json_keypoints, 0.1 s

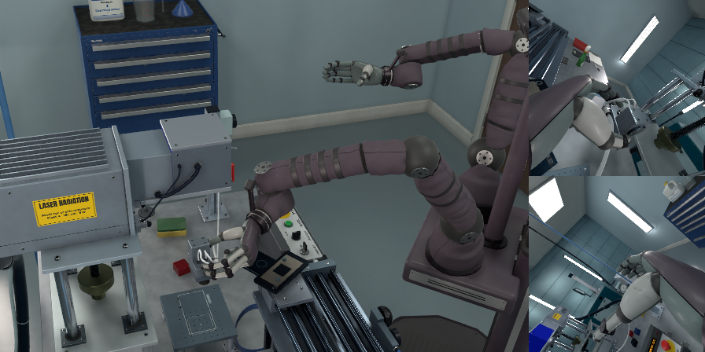R 531 -90 1284, 32 95 6, 95 -32 2, 114, tips 15 -24 137, 21 109 141, 4 109 141, -13 110 136, -28 111 118. L 556 720 1145, 67 68 -29, 72 -70 2, 54, tips 12 -6 140, 24 -73 141, 6 -77 141, -9 -36 58, -23 -35 52. Camera -16 1635 2103, 35 -75 -56, -90 -44 3
{"right": {"points": [492.9, -203.7, 1277.3, 467.7, -68.7, 1282.7, 594.7, -111.8, 1285.9], "thumb": [15.0, -24.4, 137.4], "index": [21.1, 109.2, 140.6], "middle": [3.9, 109.5, 140.5], "ring": [-12.6, 110.0, 135.9], "little": [-28.1, 111.1, 118.2]}, "left": {"points": [475.4, 638.3, 1179.4, 582.5, 694.6, 1146.0, 529.5, 746.0, 1144.3], "thumb": [11.6, -6.2, 140.0], "index": [23.8, -72.9, 140.5], "middle": [6.4, -77.2, 140.6], "ring": [-8.7, -36.2, 57.5], "little": [-23.3, -35.2, 51.7]}}

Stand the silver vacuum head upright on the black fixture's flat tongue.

{"right": {"points": [492.8, -203.8, 1277.2, 467.7, -68.7, 1282.7, 594.7, -111.9, 1285.9]}, "left": {"points": [443.5, 583.7, 1190.2, 542.3, 649.2, 1155.6, 498.5, 688.1, 1153.8], "thumb": [16.5, -41.0, 134.0], "index": [22.3, -56.7, 136.5], "middle": [5.8, -57.8, 135.4], "ring": [-8.7, -36.3, 57.5], "little": [-23.4, -35.2, 51.6]}}
